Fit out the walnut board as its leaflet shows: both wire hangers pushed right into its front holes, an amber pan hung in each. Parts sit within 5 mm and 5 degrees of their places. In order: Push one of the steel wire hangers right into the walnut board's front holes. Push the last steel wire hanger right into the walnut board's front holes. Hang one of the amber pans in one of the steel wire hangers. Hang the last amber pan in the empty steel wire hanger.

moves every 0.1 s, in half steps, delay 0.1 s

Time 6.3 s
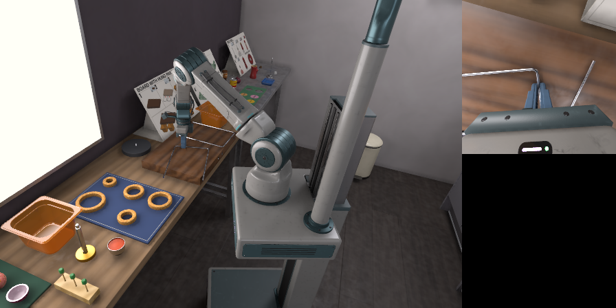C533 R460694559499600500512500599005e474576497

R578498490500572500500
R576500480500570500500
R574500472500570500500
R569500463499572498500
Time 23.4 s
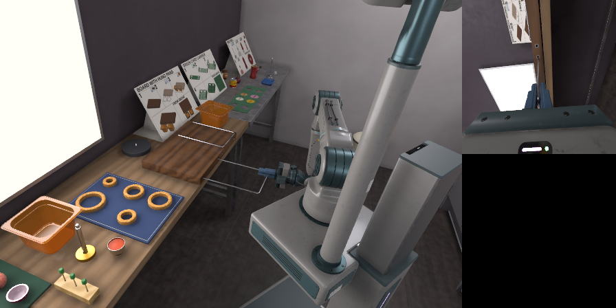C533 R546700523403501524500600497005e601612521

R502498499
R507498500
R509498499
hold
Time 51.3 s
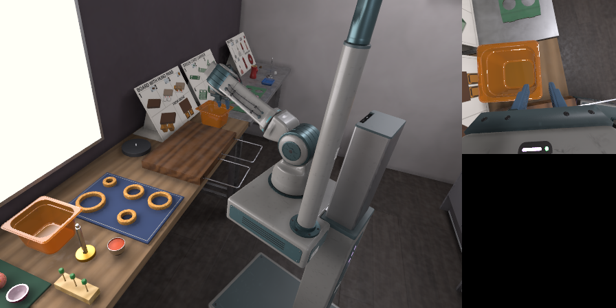C533 R504671627518592534588500453039e500596522

R519544535
R517544529
R511538519
R508532514
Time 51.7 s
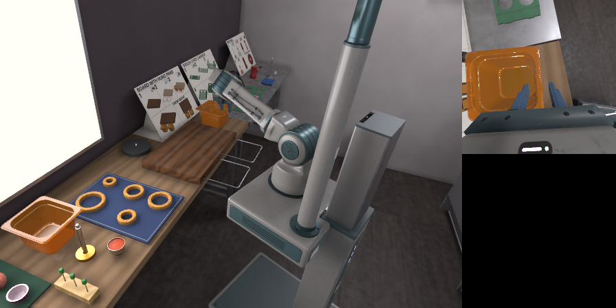C533 R507679633519592534588500452039e505604529

R505522509
R501514506
hold
hold
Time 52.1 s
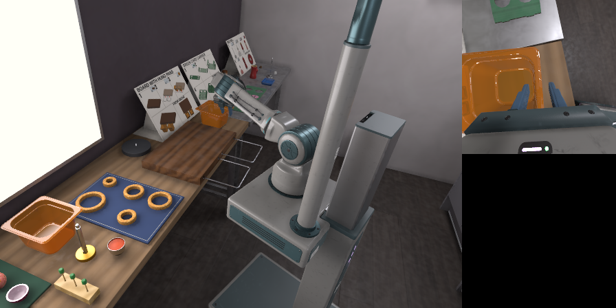C533 R508685636518592534588500452039e507608532

hold
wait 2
R500500500500500500460
hold
hold
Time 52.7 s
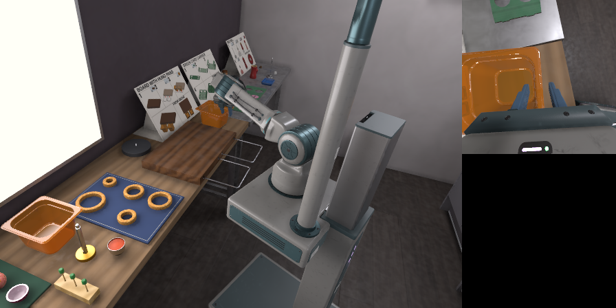C533 R508685636518592534588500452036e507608532

hold
R502500499
hold
hold
R502490499500500500500
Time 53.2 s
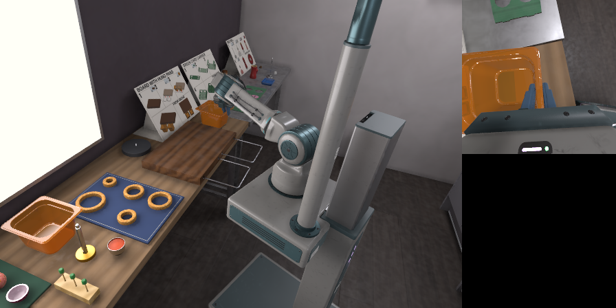C533 R508685636518592534588501452014e507608532

R502476499
R502454499501500502500
R500438500505500504500
R498428501504500507500e496458486
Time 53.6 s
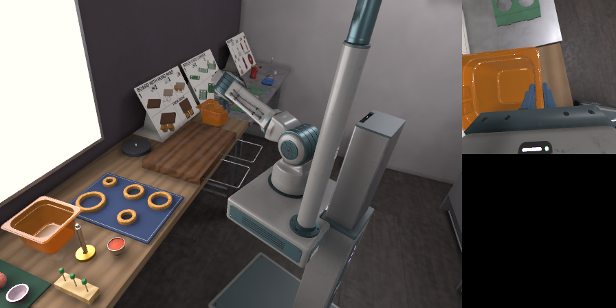C533 R509679636517592535588501452014e507605531

R498430501504500507500e498462489
R499446503503500505500e502468492
R501462502
R502482499501500502500
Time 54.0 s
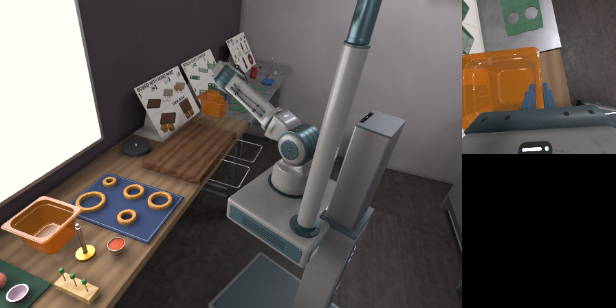C533 R509667636514592537588506452014e507597529

hold
hold
hold
hold
R500494488501494502500
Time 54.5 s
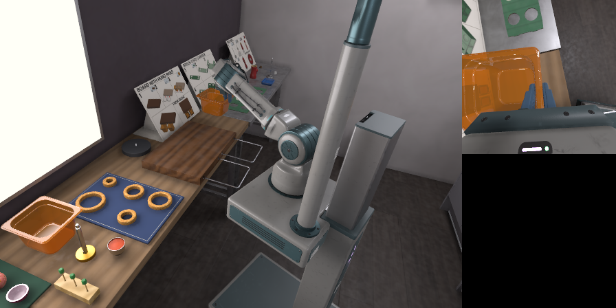C533 R509665636514592537588506452014e507596529

R501490471501486502500
R503486442501472502500
R506484420500462500500
R510484401500452500500
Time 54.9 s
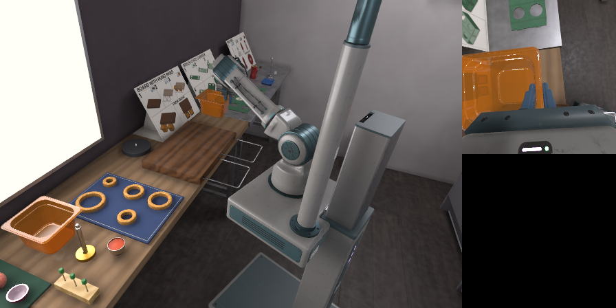C533 R509664628508592539593507465014e505588524

R514488391500446500500
R514492384500444500500
R514496380500442500500
R510498377498442501500
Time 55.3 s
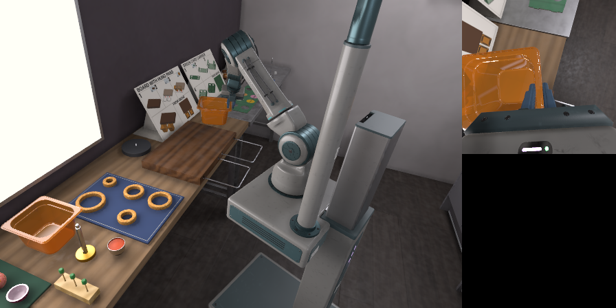C533 R512662609496592540600506497014e511563511

R510498377498442501500
R510498377498442501500e594430467
R512500376498442501500e590442467
R512502376498442501500e586454469
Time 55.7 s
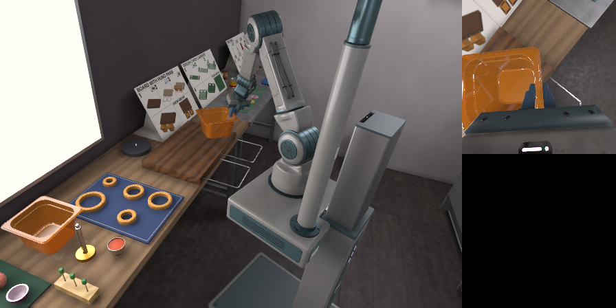C533 R515662581479592534591506542014e531545504

R513502378498442501500e579462472
R514508380498442501500e566470474
R512514381498442501500e553478480
R510522392498448501500e540488490
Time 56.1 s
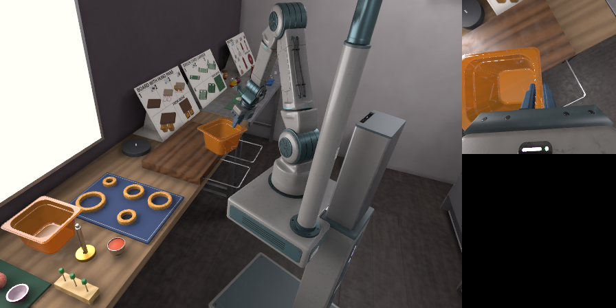C533 R518663557468592522566505575014e546537497

R509524406498454501500e529496499
R507524430498464501500
R506520452498476501500
R503510475498488501500
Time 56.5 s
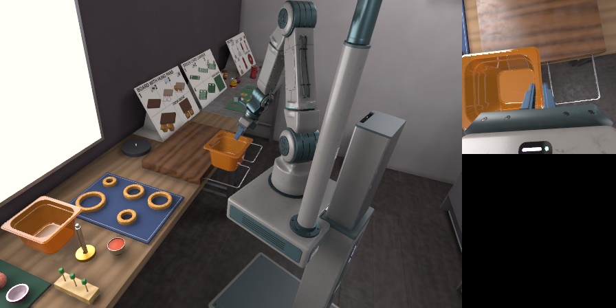C533 R520667540463592512541505591014e553535496

R500504488498494501500
hold
R500500500498500501500
hold
